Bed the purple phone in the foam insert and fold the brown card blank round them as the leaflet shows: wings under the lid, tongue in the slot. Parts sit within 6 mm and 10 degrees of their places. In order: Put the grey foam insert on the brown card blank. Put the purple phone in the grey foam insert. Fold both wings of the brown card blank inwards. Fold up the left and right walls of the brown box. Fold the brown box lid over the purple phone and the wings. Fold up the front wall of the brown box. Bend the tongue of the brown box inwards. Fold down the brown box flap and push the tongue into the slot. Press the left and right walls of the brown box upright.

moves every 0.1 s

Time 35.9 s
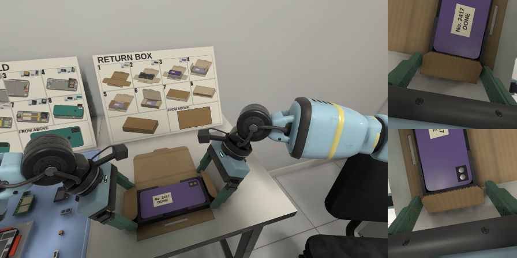C537 R506606327455588487473500596103e601552302 L462606315545588512527500404103e379554256

hold
R501500500 L499500500500500499500
R503502501500500499500 L497502499500500498500
R506504502501500497500 L494504498501500497500
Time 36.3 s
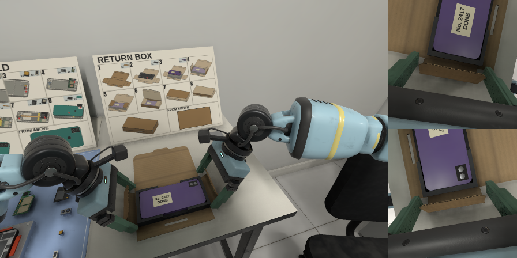C537 R507606327455588488473500596103e601552302 L462606315546588512527500404103e379555256

R508505503501500496500 L492505497502500496500
R508504502501500496500 L492505497501500495500
R507504502501500497500 L494504498501500496500
R505503501501500498500 L495502499501500497500
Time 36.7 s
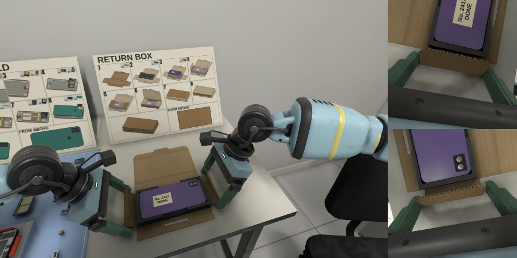C537 R510609328460591489473500596103e602552302 L458608314551585514527500404103e375557251

L498501500
hold
hold
R500500501500500500497 L500501500499500500497
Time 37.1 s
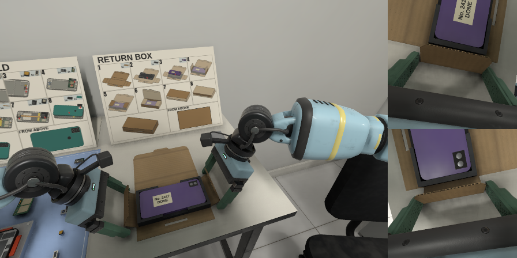C537 R511609328461591489473500596103e602552302 L458608314553584515527500404103e375558250

hold
R499500500500500500497 L500501500500500500497
hold
R500500500500500500497 L501501499500500500497
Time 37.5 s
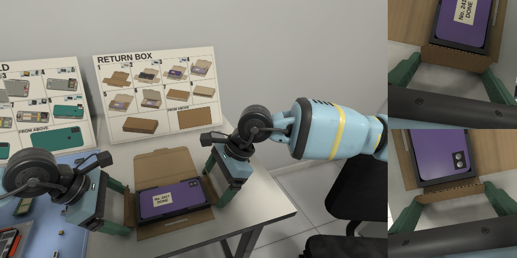C537 R511609329461591489473500596097e602552302 L458608314553584515527500404097e375558250

hold
R500500500500500500497 L500500500499500500497
L500500500
R500500500500500500497 L500501500500500500497
